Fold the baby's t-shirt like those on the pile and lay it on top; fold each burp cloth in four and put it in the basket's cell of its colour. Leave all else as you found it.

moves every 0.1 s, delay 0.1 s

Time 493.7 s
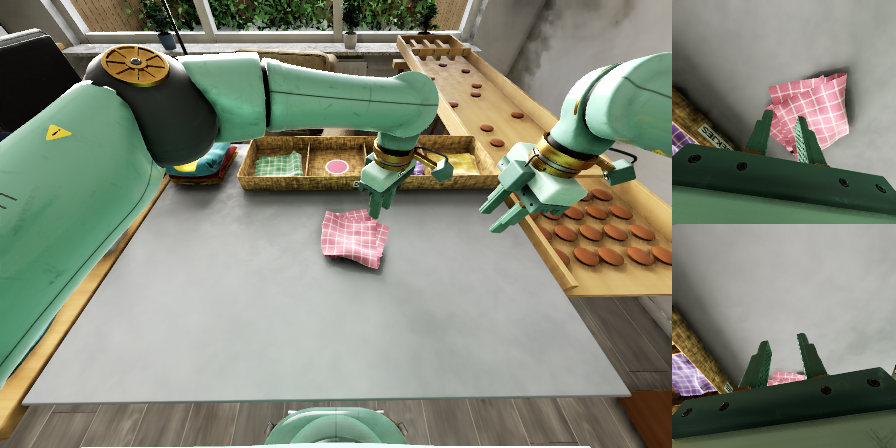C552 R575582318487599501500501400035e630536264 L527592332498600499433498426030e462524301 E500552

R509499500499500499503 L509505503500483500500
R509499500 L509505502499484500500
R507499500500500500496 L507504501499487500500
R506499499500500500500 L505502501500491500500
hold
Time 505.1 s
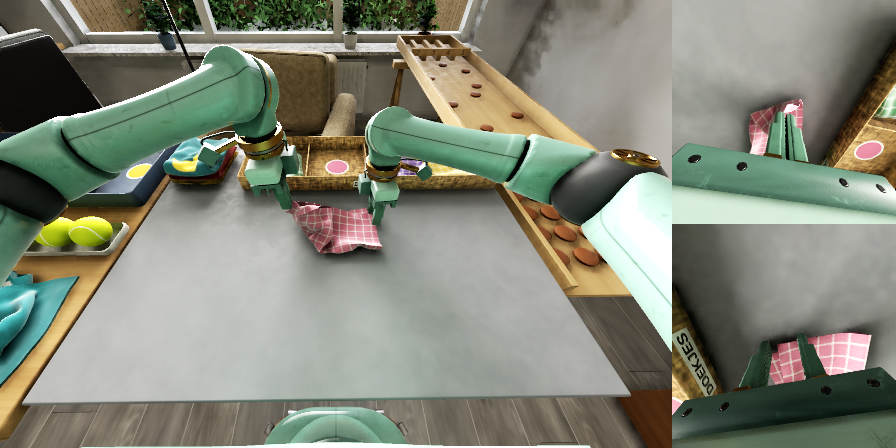C552 R526608342501600495511495401034e583548301 L476583329510599500498500600001e408544298 E500552

hold
hold
R500501499500500500496
R500501498500500500492
hold
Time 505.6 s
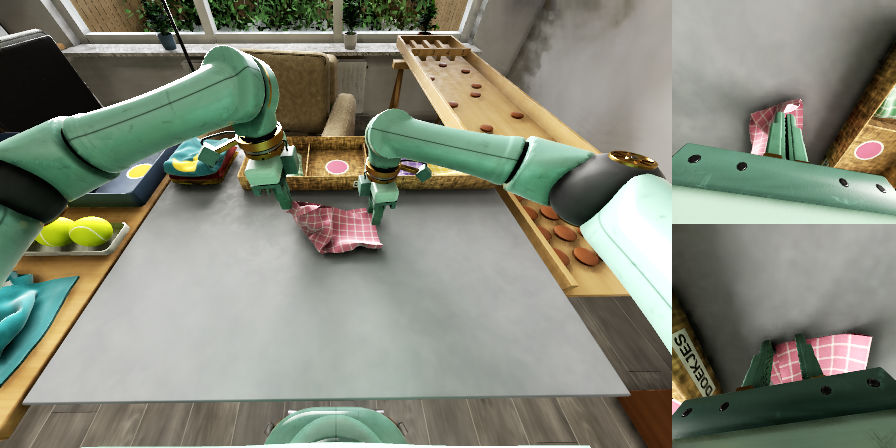C551 R526609342501600496511496401026e583548301 L476584329510599500498500600001e408544298 E500552

R500501498500500500493
hold
R500502498500500500497
hold
R501502498499500500495
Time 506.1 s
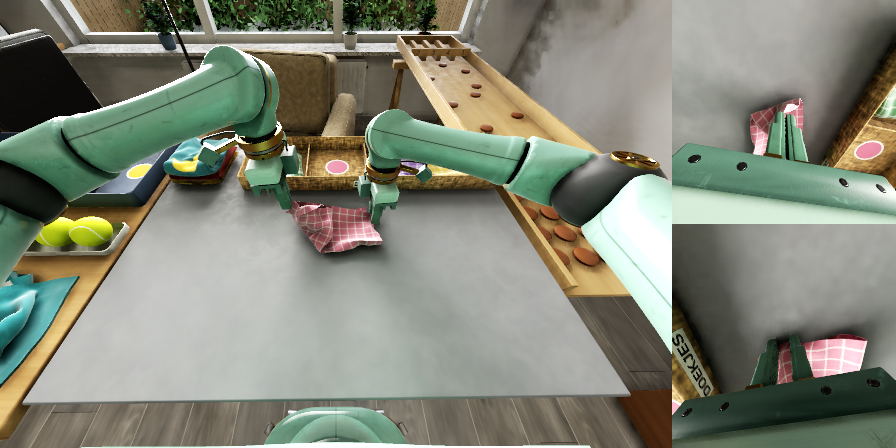C551 R526609342501600496511496401016e584548301 L476583329510599500498500600001e408544298 E500552

R501502498
R501502498499500499495
R500502497
R500502497
hold
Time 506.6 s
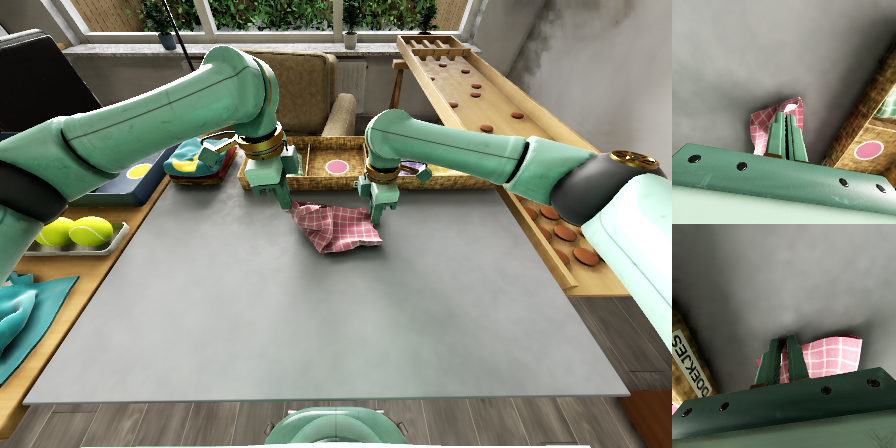C551 R526609341501600494511494401010e583548301 L476583329510599500498500600001e408544298 E500552

R501502497500500500495
hold
hold
R500502498
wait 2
R501502499499500500500
